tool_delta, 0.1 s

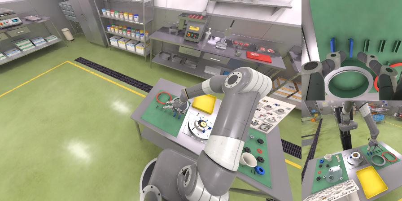R 246 839 500, -7 100 4, -87 -9 49, 24, tips 0 -25 176, 30 124 157, 0 22 178, -30 125 157. Base. Camera 911, 0 80 60, 100 0 0

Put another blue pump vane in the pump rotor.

R501500510500500500501t500501501i500499501m500500500r500501500 B500500500
